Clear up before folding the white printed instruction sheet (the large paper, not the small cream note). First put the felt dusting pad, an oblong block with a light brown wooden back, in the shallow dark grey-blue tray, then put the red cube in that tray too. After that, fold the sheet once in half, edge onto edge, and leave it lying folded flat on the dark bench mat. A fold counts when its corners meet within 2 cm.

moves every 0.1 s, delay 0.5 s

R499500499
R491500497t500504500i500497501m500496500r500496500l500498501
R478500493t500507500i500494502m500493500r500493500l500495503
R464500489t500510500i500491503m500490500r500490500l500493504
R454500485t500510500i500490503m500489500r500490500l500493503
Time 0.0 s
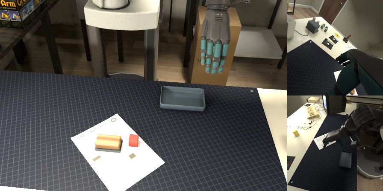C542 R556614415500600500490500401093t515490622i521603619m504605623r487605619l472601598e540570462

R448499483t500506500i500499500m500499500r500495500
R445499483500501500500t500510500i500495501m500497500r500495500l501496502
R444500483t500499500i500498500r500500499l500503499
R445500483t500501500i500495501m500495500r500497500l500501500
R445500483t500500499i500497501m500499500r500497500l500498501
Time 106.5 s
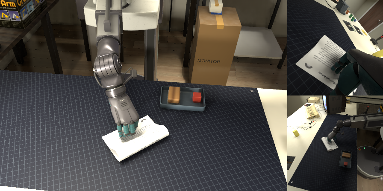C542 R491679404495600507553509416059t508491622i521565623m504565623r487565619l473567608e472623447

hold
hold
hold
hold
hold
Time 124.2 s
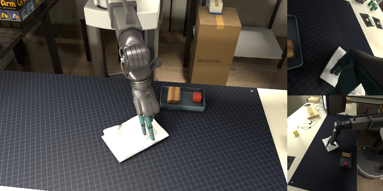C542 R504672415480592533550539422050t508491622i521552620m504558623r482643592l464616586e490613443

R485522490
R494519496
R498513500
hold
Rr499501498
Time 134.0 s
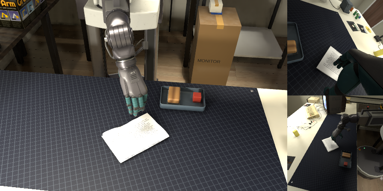C542 R496659421490597520548522415066t515505622i521587623m504586623r487596619l472592603e481605457

Rr500503499
hold
hold
hold
hold
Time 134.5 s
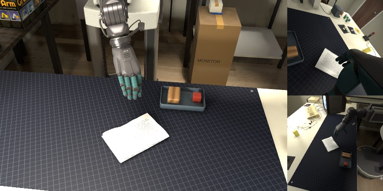C542 R492646427494599514541515410093t515490622i521603619m504605623r487603620l472601599e476595468

hold
hold
hold
hold
hold
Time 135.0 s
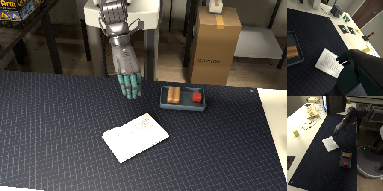C542 R492646427494599514541515410093t515490622i521603619m504605623r487605619l472601599e476595468

hold
hold
hold
hold
hold
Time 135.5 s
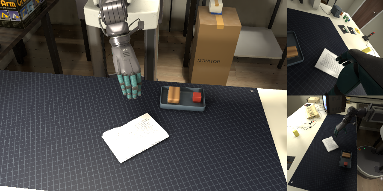C542 R492646427494599514541515410093t515490622i521603619m504605623r487605619l472601599e476595468

done
